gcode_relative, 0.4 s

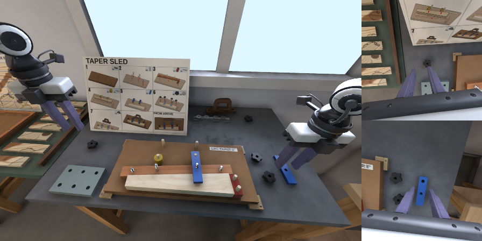R 400 -339 30, 0 0 -100, -2 -100 0, 44. L 469 379 113, 0 0 -100, 5 -100 0, 35. Base. Camera 153 3 440, 74 3 -67, 3 -100 0

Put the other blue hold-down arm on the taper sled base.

T1 G91 G1 X0.1 Y0.2 Z-12.7 A0.0 B-0.2 C0.0 S4.0
